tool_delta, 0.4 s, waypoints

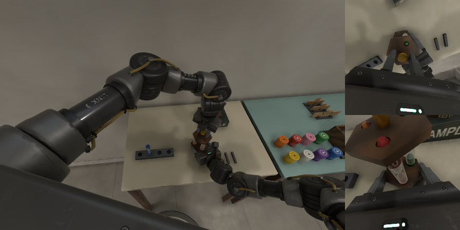R 149 737 379, -24 50 83, 96 0 28, 83. L 147 616 387, 0 100 0, 81 0 -59, 34. Base. Head 15 51. Camera 755, 0 78 63, 100 0 0

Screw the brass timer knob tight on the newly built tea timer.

R500500500500500500494 L500500500500500390500 B500500500
